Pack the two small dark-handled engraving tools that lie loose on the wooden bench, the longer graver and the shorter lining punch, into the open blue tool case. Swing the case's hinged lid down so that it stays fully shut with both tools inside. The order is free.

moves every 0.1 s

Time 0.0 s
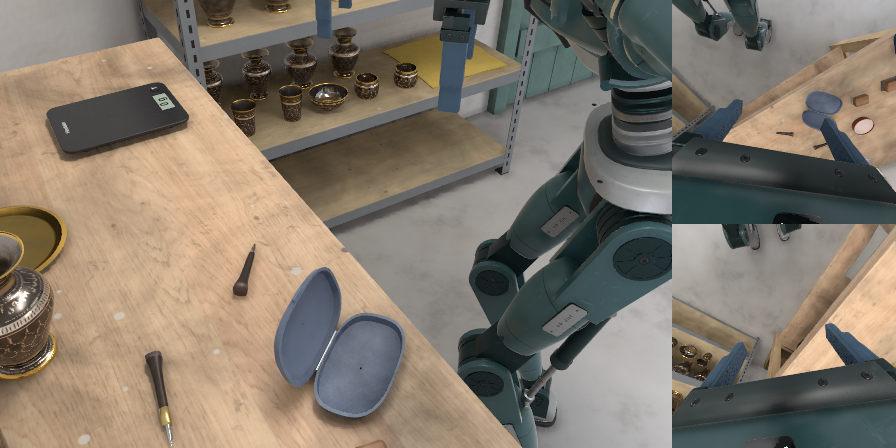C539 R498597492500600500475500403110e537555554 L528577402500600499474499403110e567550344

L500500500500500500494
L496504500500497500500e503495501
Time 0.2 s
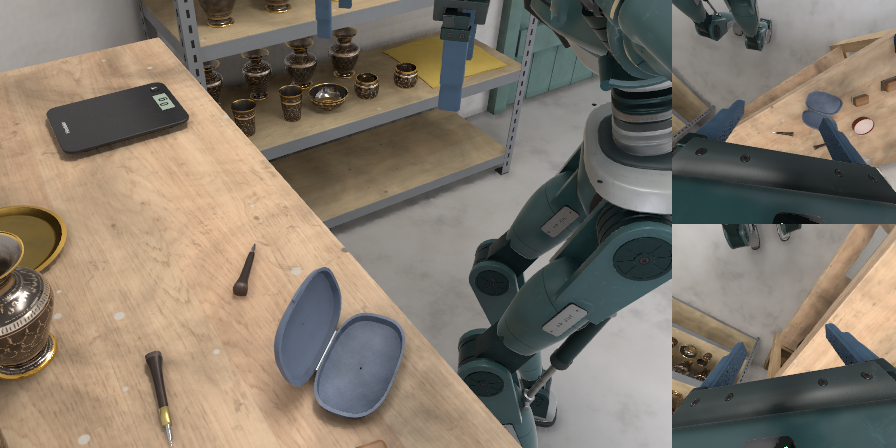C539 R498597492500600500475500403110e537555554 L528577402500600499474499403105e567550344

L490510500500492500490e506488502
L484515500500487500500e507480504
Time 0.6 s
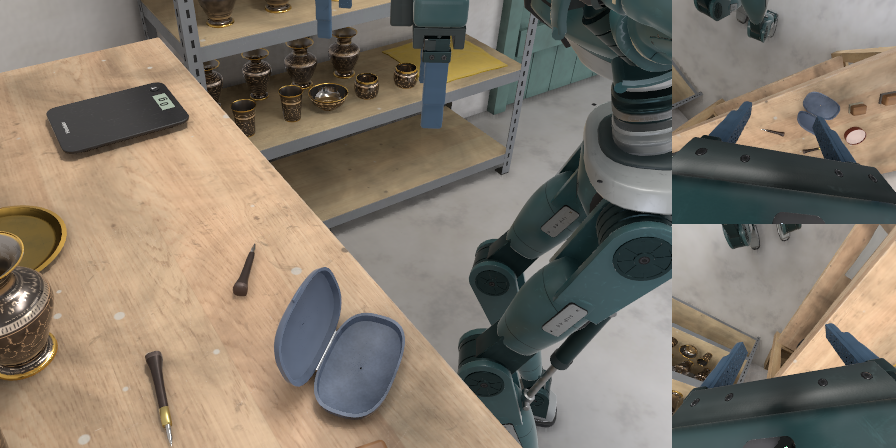C539 R498597492500600500475500403110e537555554 L521584402500600499495499400085e569542345

L476521500500481501490
L476522500500481501500
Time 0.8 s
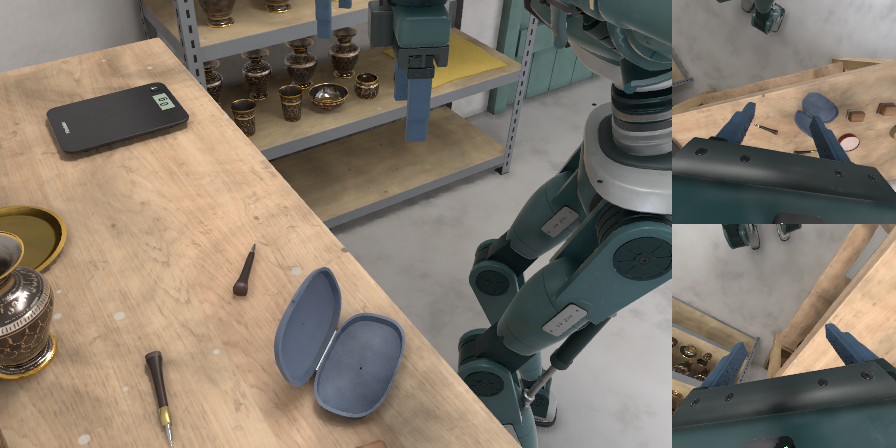C539 R498597492500600500475500403110e537555554 L517587402500600499506499400077e566541346

L475521500500480501490
L475521500500480500500
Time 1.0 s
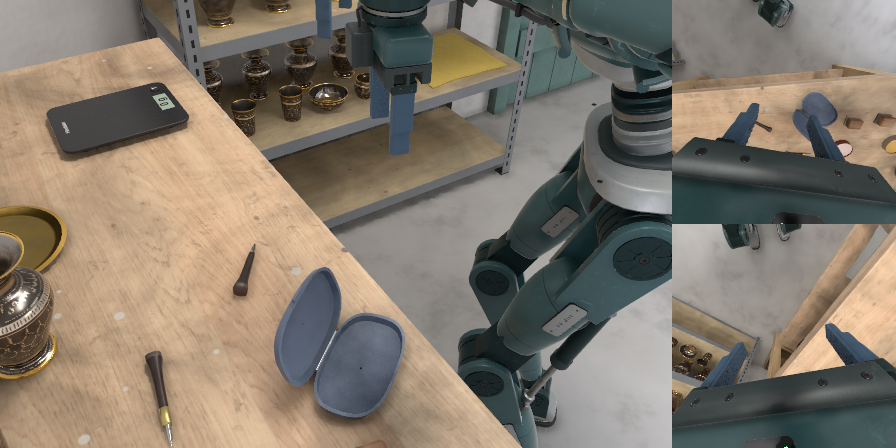C539 R498597492500600500475500403110e537555554 L510593402500600499525499403067e562541347

L476521500500481500490
L476521501500481501500
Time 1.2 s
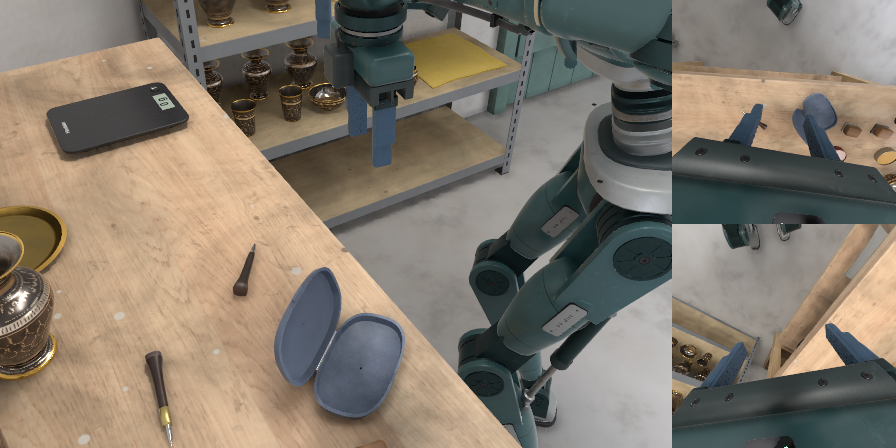C539 R498597492500600500475500403110e537555554 L505598402501600499539499408057e558540348

L476520501500481501490
L476520500500481501500
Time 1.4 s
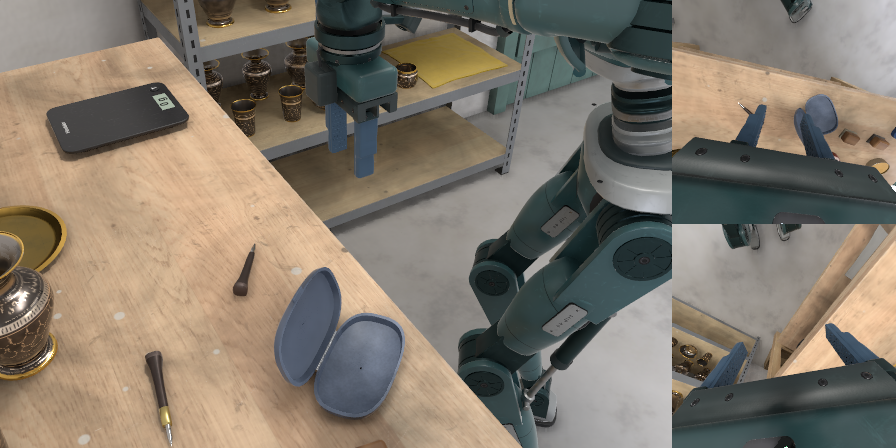C539 R498597492500600500475500403110e537555554 L500603402501600499552498414048e554538351

L475520500500481501489
L475520500501481501500
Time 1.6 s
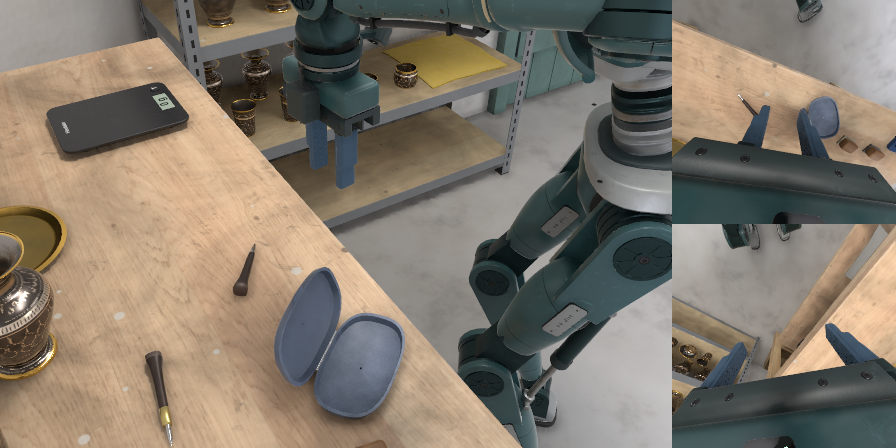C539 R498597492500600500475500403110e537555554 L495606402501600499561498421039e550536353

L476520501501481501494
L476521501500481500500
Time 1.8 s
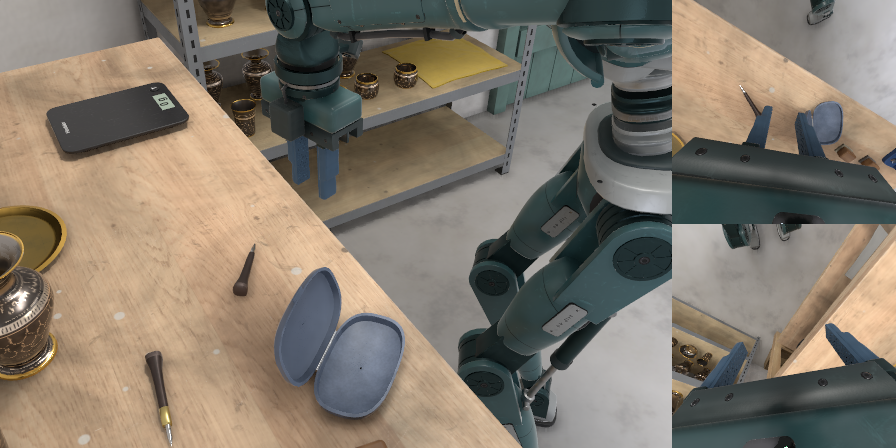C539 R498597492500600500475500403110e537555554 L489612403501600499574499433033e545535356

L476521501500481500500
L476521500500481501500
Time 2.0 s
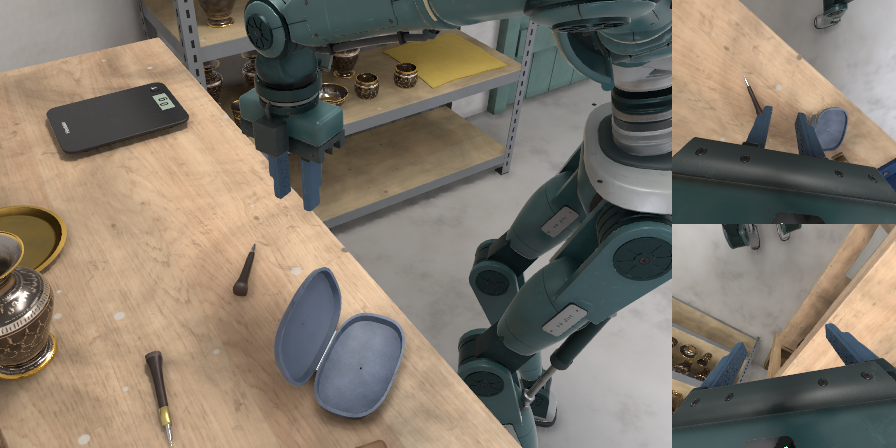C539 R498597492500600500475500403110e537555554 L485615403501600499581498441033e540533360

L476521500500481501500
L476521500500481501500
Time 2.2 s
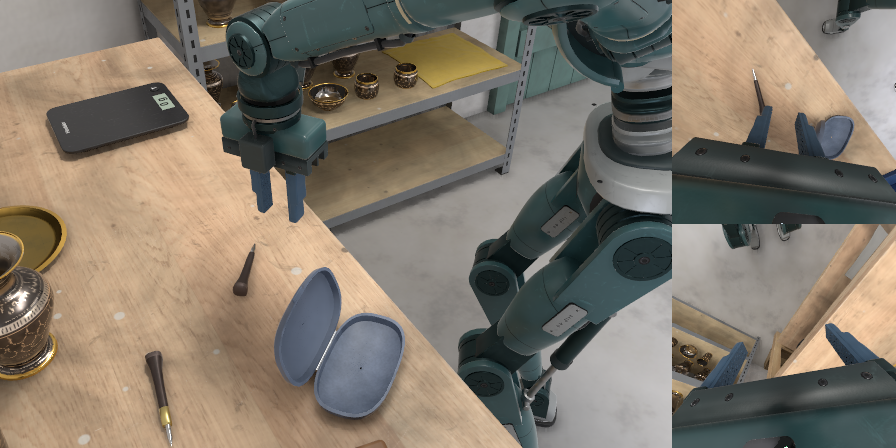C539 R498597492500600500475500403110e537555554 L478621403501600499590499457033e535533364

L476521501501481501500
L478521500501481501500
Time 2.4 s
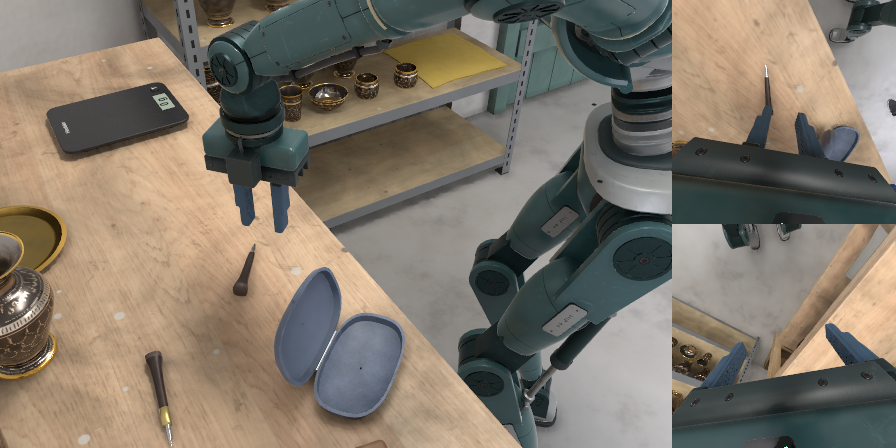C539 R498597492500600500475500403110e537555554 L473626403501600500596499471033e530534367

L479519500500482500500
L482515501500486500500
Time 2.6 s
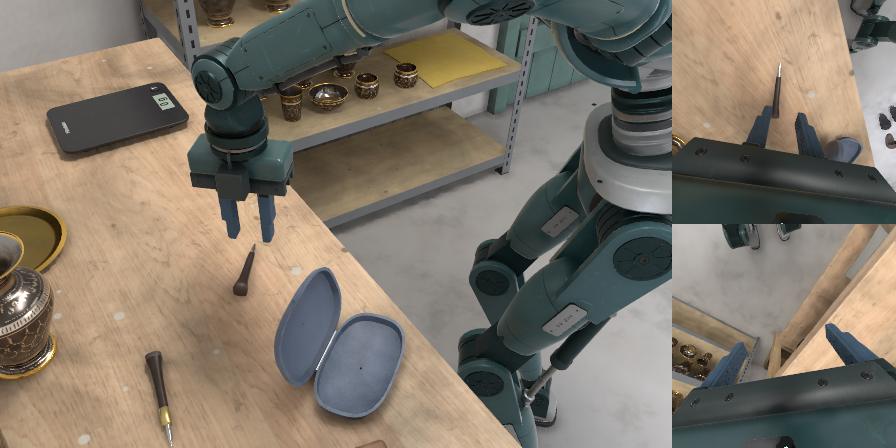C539 R498597492500600500475500403110e537555554 L469630403501600499599499483033e525536371

L487510501500491501500
L494506500500495501500
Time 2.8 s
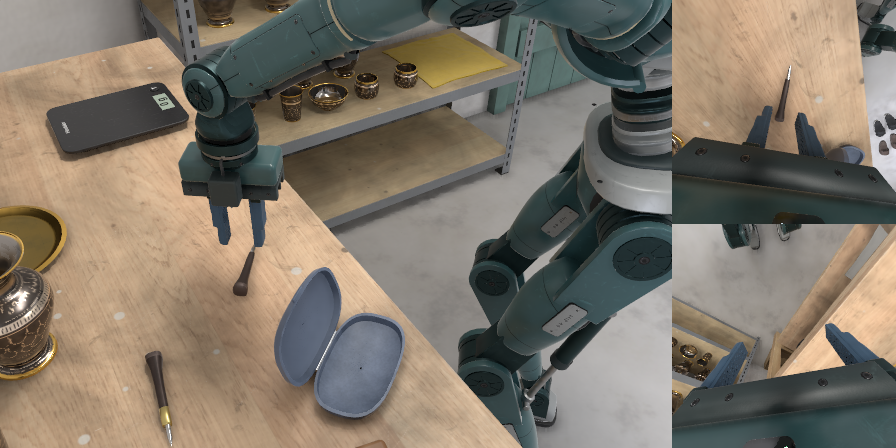C539 R498597492500600500475500403110e537555554 L467632403501600500599499488033e523537373

L498502500
hold
L500499500500500500500
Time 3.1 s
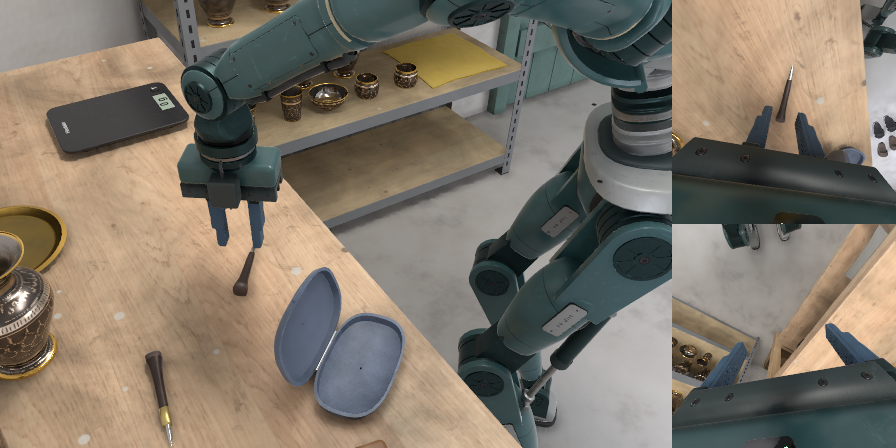C539 R498597492500600500475500403110e537555554 L466632403501600500599499490033e522537374

hold
hold
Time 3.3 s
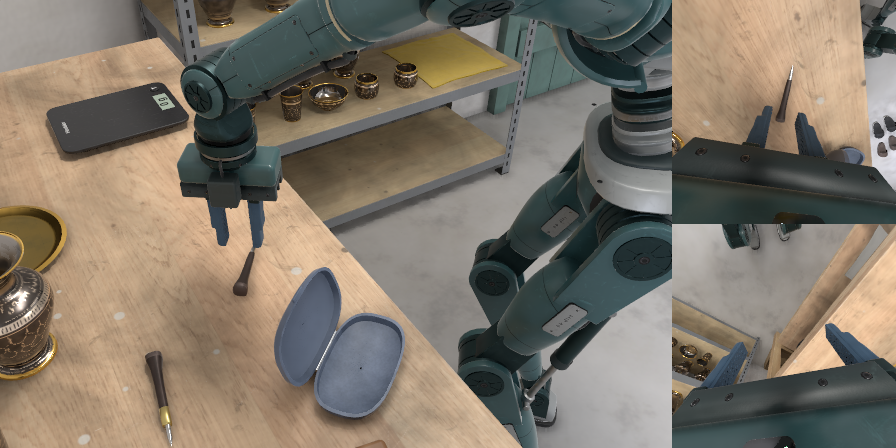C539 R498597492500600500475500403110e537555554 L466632403501600500600499490033e522537374

L500502500500500500503
L500511500
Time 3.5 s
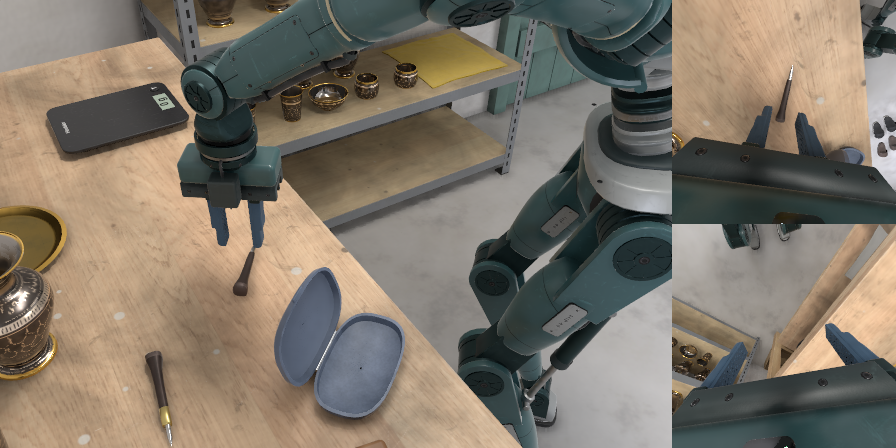C539 R498597492500600500475500403110e537555554 L466632403501600500600499490034e522537374

L500520500500500500494
L500524500
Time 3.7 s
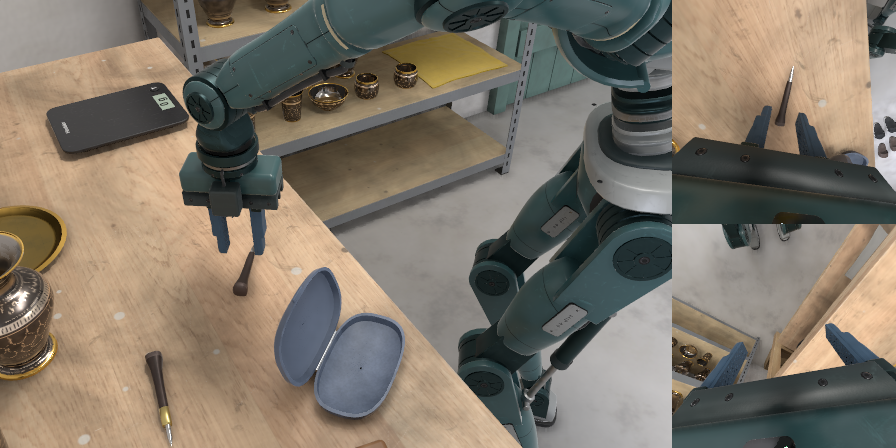C539 R498597492500600500475500403110e537555554 L466637403501600500600499490031e521539375

L501523500
L501519500
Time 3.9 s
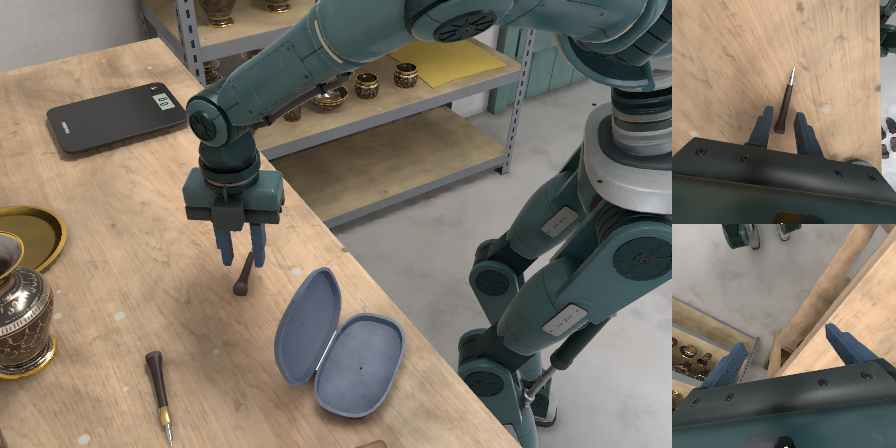C539 R498597492500600500475500403110e537555554 L467642403501600500600499490030e519541376

L500514500
L500508500
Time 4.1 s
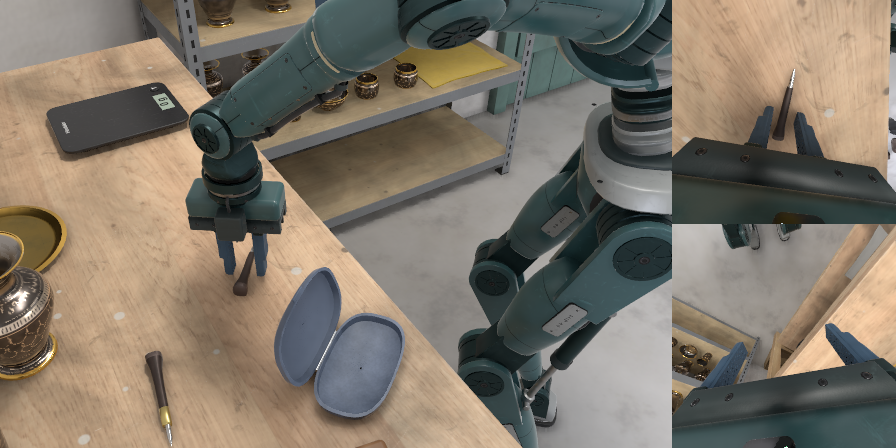C539 R498597492500600500475500403110e537555554 L467645403501600500600499490030e518543376

hold
hold
